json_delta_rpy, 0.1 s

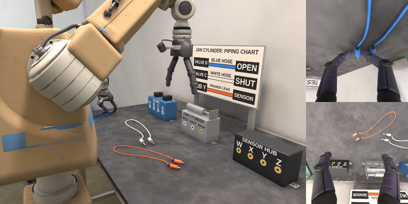R 404 -67 290, 0 0 -100, 0 100 0, 126, tips 0 -74 146, 0 74 147. L 382 633 20, 30 32 -90, -72 69 0, 23, tips 0 20 146, 0 -19 147. Base. Camera -28 -675 426, 46 85 -25, 88 -48 1

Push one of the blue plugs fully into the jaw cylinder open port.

{"left": {"position": {"x": -0.1, "y": -0.2, "z": -0.9}}}
